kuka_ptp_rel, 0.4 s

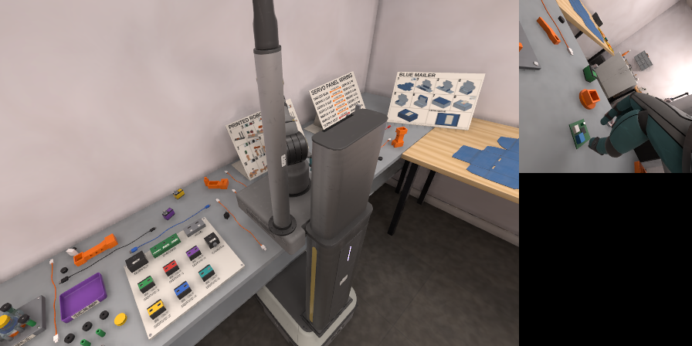R joints 23 43 -15 120 -26 58 145, 179 -222 60, -24 10 -97, -94 -29 20, 15, tips 13 20 105, 13 58 105, 6 37 62. Torso joints 585. Base. Camera -443 466 785, 66 -43 -62, -62 -78 -11

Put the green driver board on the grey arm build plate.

PTP_REL {A1 2.64, A2 0.93, A3 -0.54, A4 -2.20, A5 7.21, A6 1.95, A7 8.46}
GRIP(15.4)
SET_torso({t1 -0.8})
